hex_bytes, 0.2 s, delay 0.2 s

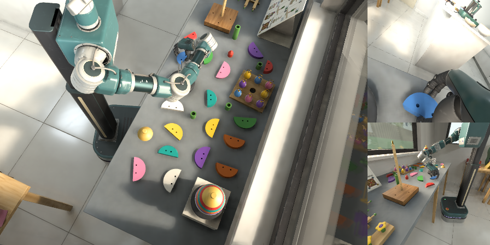R 36 1243 885, -12 99 1, -79 -10 60, 43, tips 15 18 125, 24 76 126, 6 75 125, -10 40 66, -21 39 59. Base. Camera 2061, 3 93 38, 100 -4 0

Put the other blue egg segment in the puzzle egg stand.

800800800800800800BB27F880C7FC7FA7EC7F78007ED7FE8008007DF800800800800800800
